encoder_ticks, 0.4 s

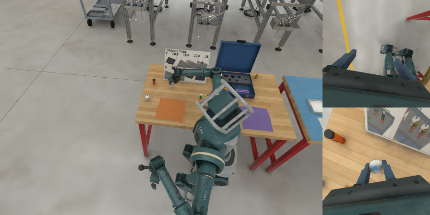R joints 75 83 -81 95 66 -71 62, 463 -551 74, 30 -29 -91, -70 -71 0, 34. L joints 14 101 7 130 112 -99 41, 289 352 216, 0 0 -100, 0 -100 0, 110. Torso joints 334. Base. Camera 166 657 1272, 20 -59 -79, -95 -32 0
2898,2994,1122,3134,2796,1243,2752,34,2205,3191,2127,3532,3317,924,2520,110,334,0,0,2048

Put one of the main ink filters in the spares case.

2953,3054,1190,3195,2833,1120,2735,29,2206,3191,2127,3532,3317,923,2521,110,334,0,0,2048
